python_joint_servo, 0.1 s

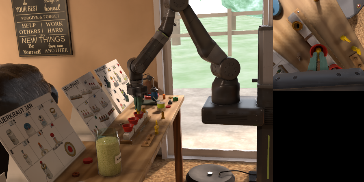R joints -32 42 95 0 42 151, 484 192 900, 0 0 -100, -88 48 0, 6. Torso joints 492. Base. Camera -114 1857 1409, 33 -92 -23, -94 -32 -7
arm.servo_j([-0.567, 0.741, 1.660, -0.003, 0.740, 2.644])
arm.gripper.move(0.006)
torso.move(0.492)
base.move(0.000, 0.000, 0.000)

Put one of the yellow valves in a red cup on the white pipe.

arm.servo_j([-0.567, 0.743, 1.660, -0.002, 0.741, 2.956])
arm.gripper.move(0.033)
